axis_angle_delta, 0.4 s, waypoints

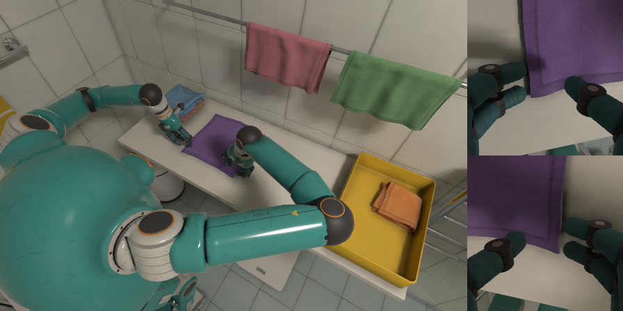R 418 -138 904, 11 30 -95, 9 -95 -29, 31, tips 0 -25 146, 12 23 147, -12 23 147. L 403 91 902, 15 -26 -95, 2 -96 27, 32, tips 0 25 146, 12 -24 147, -12 -24 147. Base. Camera -9 -459 1667, 48 37 -79, 58 -81 -2

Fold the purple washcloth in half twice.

right position: 0.5 -0.3 2.7; rotation: 0.89 -0.46 -0.03 1.3; gripper: 3.1; thumb: 0.0 -0.1 0.0; index: 0.0 0.0 0.0; middle: 0.0 0.0 0.0
left position: 0.5 0.3 2.8; rotation: -0.66 -0.75 -0.02 1.3; gripper: 3.2; thumb: 0.0 0.0 0.0; index: 0.0 0.0 0.0; middle: 0.0 0.0 0.0
base: 0.0 0.0 0.0
